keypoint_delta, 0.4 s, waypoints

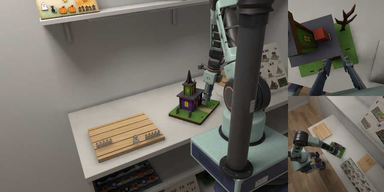R 295 590 1095, -14 98 11, 62 0 78, 36. Base. Camera 650, -4 44 90, 100 10 0

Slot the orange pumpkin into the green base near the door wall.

R500510500506499508493499491 B500500500
